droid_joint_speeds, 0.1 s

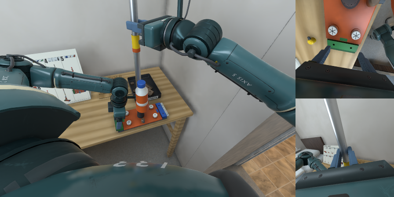R joints 80 -2 -70 89 -125 23 -157, 425 290 458, 20 98 -3, 98 -20 0, 21. L joints 65 73 -93 119 68 -82 6, 324 356 55, -11 17 -98, -69 -72 -5, 87. Torso joints 356. Base. Head 32 46. Camera 98 42 566, 59 37 -72, 52 -85 0

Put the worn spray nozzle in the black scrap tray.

[0.00, 0.00, 0.00, 0.00, 0.00, 0.00, 0.00, 1.00, -0.14, -0.24, -0.27, 0.78, -0.99, -0.55, 0.17, 0.58, 0.000, 0.000, 0.000, 0.00, 0.00, 0.00]
